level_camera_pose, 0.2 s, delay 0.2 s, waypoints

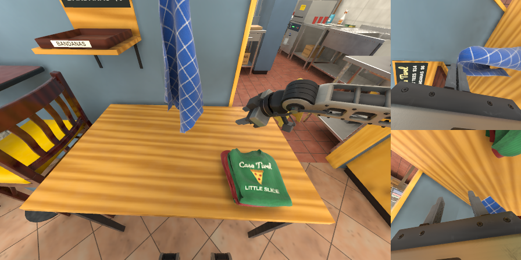R 184 318 397, -29 75 60, -52 40 -75, 54. L -66 -32 432, -5 53 84, 11 84 -53, 2. Base. Head 0 45. Camera 526, 0 71 71, 100 0 0
R546579349471575560448540425054 L484492358495553584511584447002 B500500500 E500500

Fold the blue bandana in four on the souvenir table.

R531572339471564571424530442054 L490492363488553584516584449004
